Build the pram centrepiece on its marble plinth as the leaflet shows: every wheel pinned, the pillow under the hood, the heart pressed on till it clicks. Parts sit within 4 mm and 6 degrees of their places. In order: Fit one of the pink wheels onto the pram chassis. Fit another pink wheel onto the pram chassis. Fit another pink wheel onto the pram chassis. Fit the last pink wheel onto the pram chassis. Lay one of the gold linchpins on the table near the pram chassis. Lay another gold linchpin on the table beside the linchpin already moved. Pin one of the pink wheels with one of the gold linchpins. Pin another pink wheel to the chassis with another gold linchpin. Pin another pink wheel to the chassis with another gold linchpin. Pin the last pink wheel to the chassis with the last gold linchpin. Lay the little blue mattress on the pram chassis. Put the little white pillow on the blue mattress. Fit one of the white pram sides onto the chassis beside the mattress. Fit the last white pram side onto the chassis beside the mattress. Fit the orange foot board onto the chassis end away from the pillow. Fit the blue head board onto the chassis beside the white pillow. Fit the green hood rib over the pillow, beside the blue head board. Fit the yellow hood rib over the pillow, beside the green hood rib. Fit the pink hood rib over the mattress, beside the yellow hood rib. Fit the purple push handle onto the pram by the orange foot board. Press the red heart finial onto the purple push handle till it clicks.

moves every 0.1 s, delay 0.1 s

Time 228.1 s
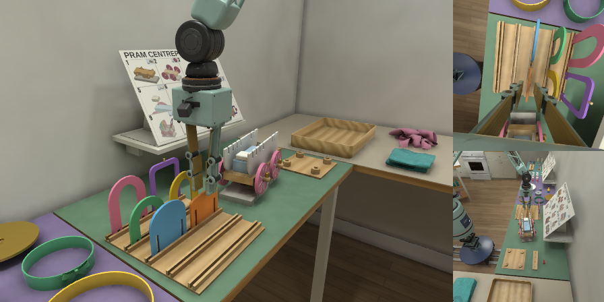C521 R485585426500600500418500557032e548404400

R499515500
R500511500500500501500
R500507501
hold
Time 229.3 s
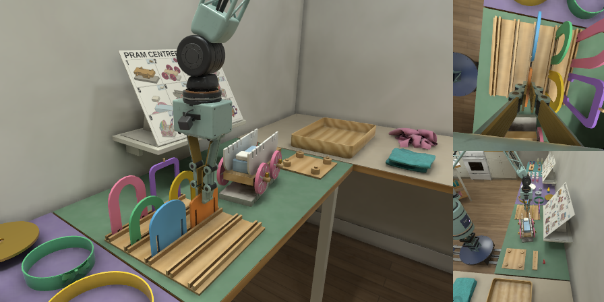C521 R485592426500600500418500557006e545408402

hold
hold
R500494500
R500487500
R501479501500501500500
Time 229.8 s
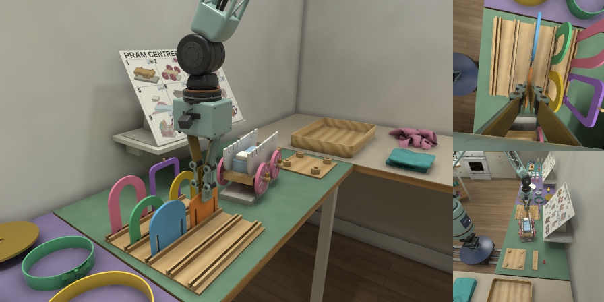C521 R485590426499600500418500557005e546408402

R503474504500503500500
R507466510500507499500
R511458517500512499500
R515450524499516499500
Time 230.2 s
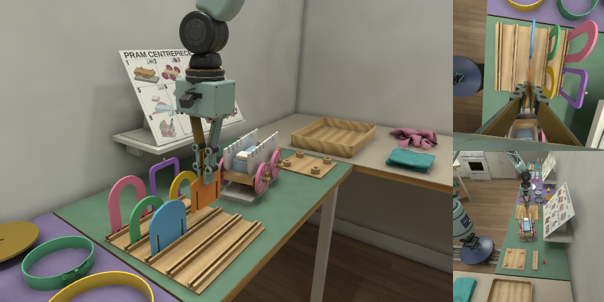C521 R486580428499600500421499561005e552401400

R517445528499519499500
R520447535500522499500
R522455542500524498500
R525468549500526498500
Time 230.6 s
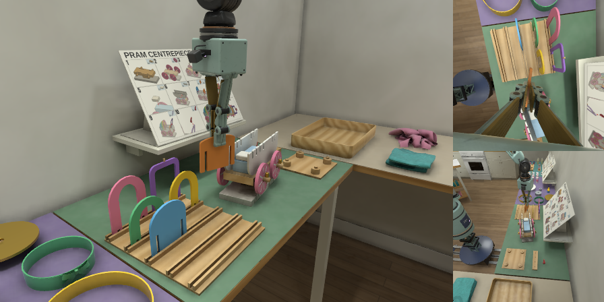C521 R495556441498600500444499583005e567388403

R527480553500527499500
R527488554501528499500
R528492555501528499500
R528494555501528499500
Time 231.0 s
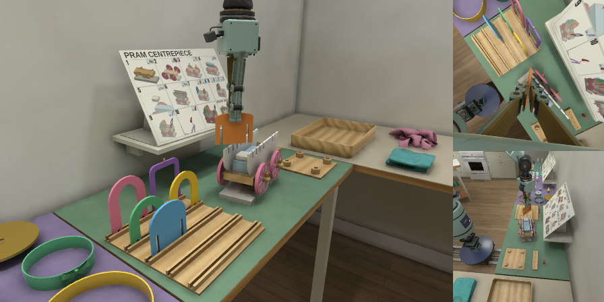C521 R506547463499600499481501598005e578384412

R528495556501528499500
R529495553501527499500
R528497548502526498500
R527499539502522499500
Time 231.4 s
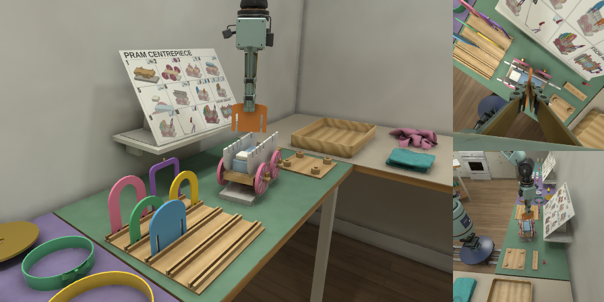C521 R519545486499600498521502598005e586385424

R523501529502518499500
R518506520502513499500
R512510513501509499500
R506513507501504499500
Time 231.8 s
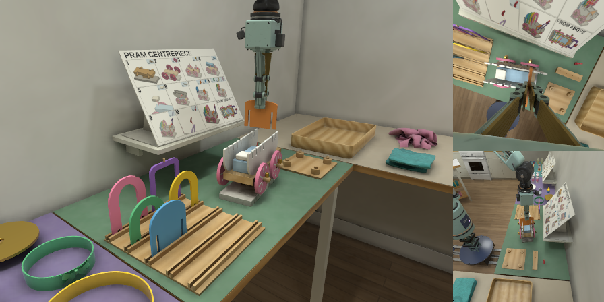C521 R528546497499600499544501590005e591386431

R502512503
R500507500
hold
hold
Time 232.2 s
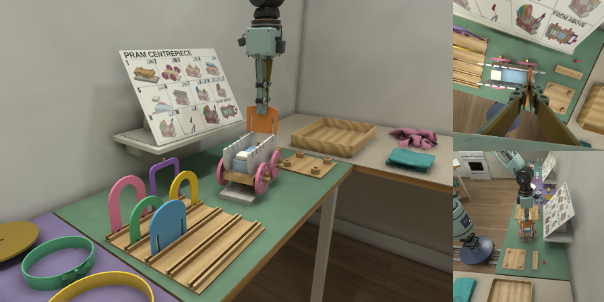C521 R529550498500600500546500589005e590388433

hold
R500501500500501500500
R500500500
hold
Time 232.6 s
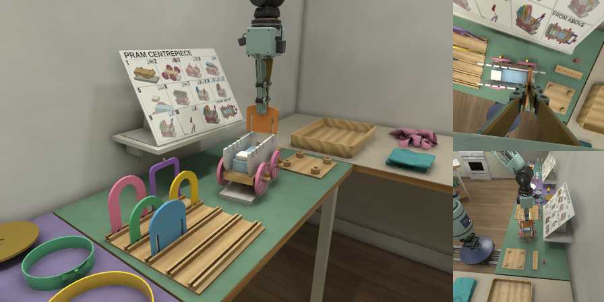C521 R529550498500600500547500588005e590388433

hold
R500501500
R500502501
R500503501
R500504501
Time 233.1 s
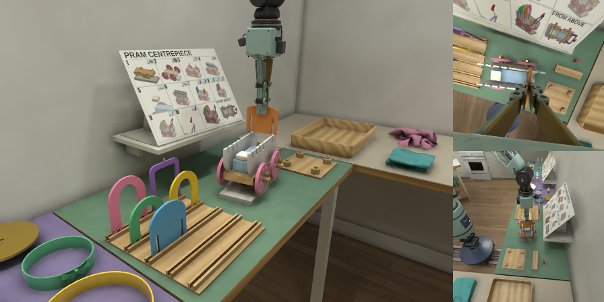C521 R529551498500600500547500588005e590388433

R500505500
R500506500
R500506500
R500506500
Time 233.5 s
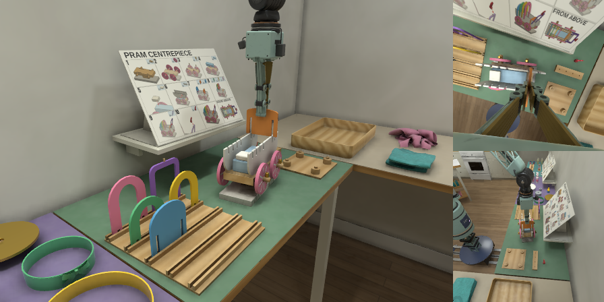C521 R529553498500600500547500588005e589389434

R500506500
R500505500
R500505500
R500506500
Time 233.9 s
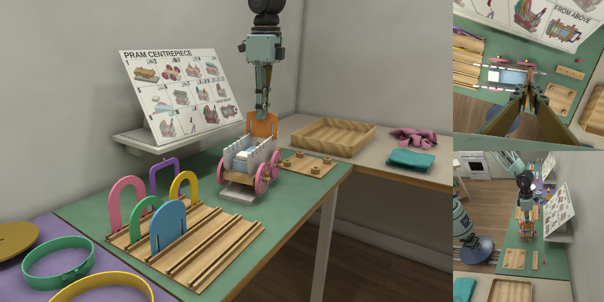C521 R529555498500600500547500588005e588390435

R500506500
R500506500
R500505500
R500505500
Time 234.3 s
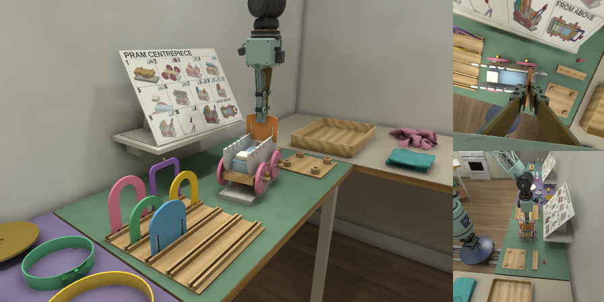C521 R529558498500600500547500588005e587392436

R500505500
R500505500
R499505500
R500505500
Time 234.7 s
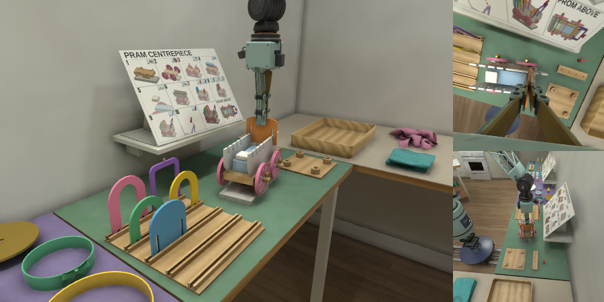C521 R529560498500600500547500588005e586393436

R500506500
R500506500
R500506500
R500505500
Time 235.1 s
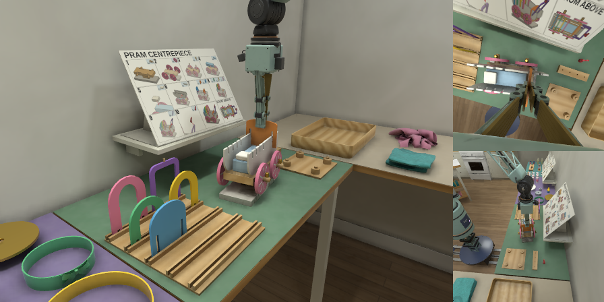C521 R529562498500600500547500588005e586394437

R500506500
R500505500
R500506500
R500505500
